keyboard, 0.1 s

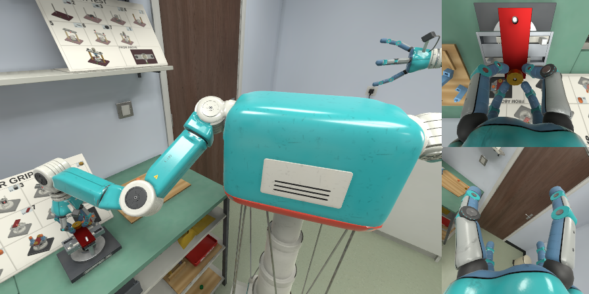R 574 48 781, -79 14 59, 61 8 79, 126, tips 0 -73 123, 72 0 123, 0 72 123, -72 0 123. L -492 550 495, 0 100 0, 11 0 -99, 34, tips 0 24 123, 23 0 123, 0 -24 123, -24 0 123. Base. Camera 668, 0 45 89, 100 -1 0

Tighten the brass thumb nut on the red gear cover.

L> q12 x1
